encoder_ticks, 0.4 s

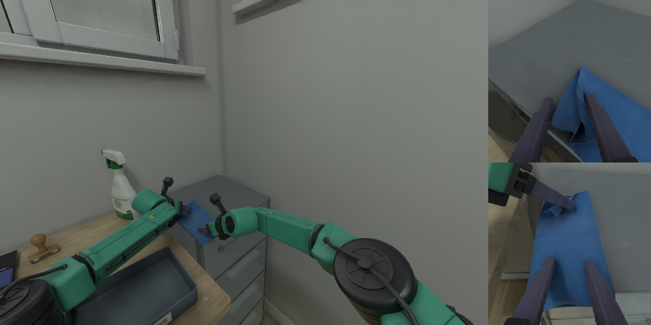R joints 97 2 -124 44 -49 18 -13, 683 118 896, 64 51 -57, 63 -78 0, 40. L joints 81 29 -82 53 61 -38 -149, 776 231 904, 78 -11 -61, -8 -99 7, 44. Torso joints 651. Camera 148 -1 1325, 94 -2 -34, -2 -100 0
3151,2073,634,2544,1496,2250,1899,40,2969,2378,1110,2652,2742,1613,358,44,651

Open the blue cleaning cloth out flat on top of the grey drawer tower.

3166,2087,623,2577,1486,2242,1919,40,2949,2349,1109,2539,2778,1745,235,57,651
